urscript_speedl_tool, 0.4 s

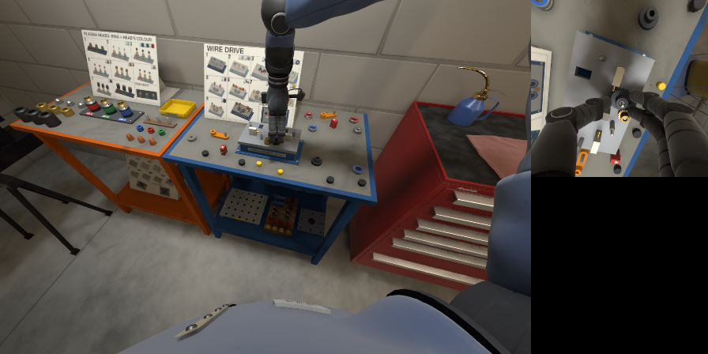R 37 445 564, 0 100 -6, 0 -6 -100, 27, tips 0 -24 177, 15 25 178, -15 25 178. Base. Camera 536, 0 77 63, 100 0 0

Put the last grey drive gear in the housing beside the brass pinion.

speedl(in_tool([0.001, -0.001, 0.001, 0.00, 0.00, 0.00]), a=5)
rq_move(211)
set_thumb([0.000, 0.000, 0.000])
set_index([0.000, -0.006, 0.000])
set_middle([0.000, -0.006, -0.001])
set_base([0.000, 0.000, 0.000])
